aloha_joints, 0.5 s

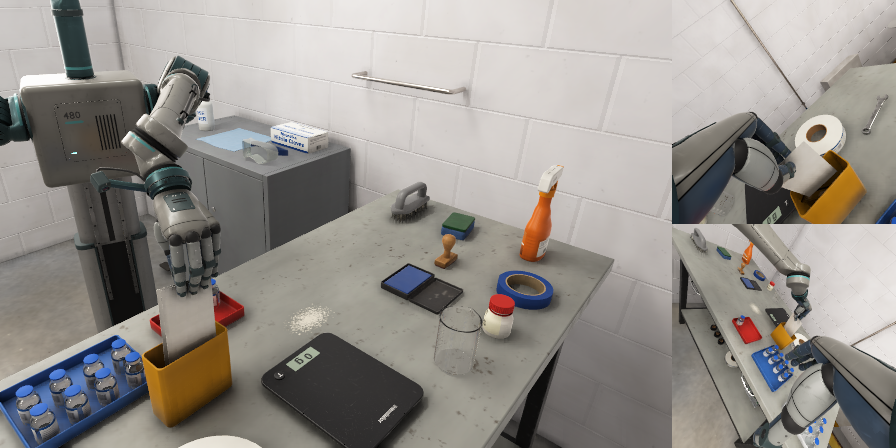R joints 147 72 61 103 -33 -89 13, 489 -250 324, 0 0 -100, 71 70 0, 93, tips 15 -10 122, 21 103 119, 4 105 123, -13 105 119, -28 101 98. L joints 115 -3 35 40 105 45 -143, 801 42 205, 23 -5 -97, -97 -10 -22, 0, tips 16 -40 121, 21 -56 121, 5 -54 123, -13 -52 120, -28 -53 107. Torso joints 843. Camera 1396 -60 591, -77 45 -45, 50 87 2
[2.009, -0.045, 0.611, 0.699, 1.833, 0.781, -2.490, 0.00, 0.016, -0.040, 0.121, 0.021, -0.056, 0.121, 0.005, -0.054, 0.123, -0.013, -0.052, 0.120, -0.028, -0.053, 0.107, 2.567, 1.249, 1.061, 1.806, -0.583, -1.549, 0.231, 1.00, 0.015, -0.010, 0.122, 0.021, 0.103, 0.119, 0.004, 0.105, 0.123, -0.013, 0.105, 0.119, -0.028, 0.101, 0.098, 0.843]

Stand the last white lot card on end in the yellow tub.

[2.016, -0.050, 0.632, 0.662, 1.843, 0.823, -2.543, 0.00, 0.016, -0.052, 0.117, 0.021, -0.049, 0.120, 0.005, -0.051, 0.121, -0.012, -0.050, 0.118, -0.028, -0.053, 0.107, 2.567, 1.249, 1.060, 1.807, -0.583, -1.549, 0.231, 1.00, 0.015, -0.010, 0.122, 0.021, 0.103, 0.119, 0.004, 0.105, 0.123, -0.013, 0.105, 0.119, -0.028, 0.101, 0.098, 0.843]
